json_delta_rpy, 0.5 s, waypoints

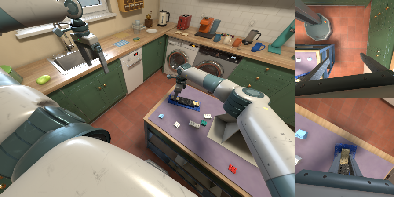R 681 115 910, -1 0 -100, 98 18 -1, 31. L 400 543 1204, 0 0 -100, 0 100 0, 128. Base. Camera 121 43 1530, 54 32 -78, 51 -86 0

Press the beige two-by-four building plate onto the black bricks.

{"right": {"position": {"x": -0.2, "y": 0.1, "z": -0.5}, "rotation": {"roll": -0.1, "pitch": 0.1, "yaw": 0.0}, "grip": 0.33}, "left": {"position": {"x": 0.0, "y": -0.1, "z": -0.3}, "rotation": {"roll": 0.1, "pitch": 0.0, "yaw": 0.0}}, "base": {"forward": -0.1, "left": -0.1, "turn_left": 0.0}}
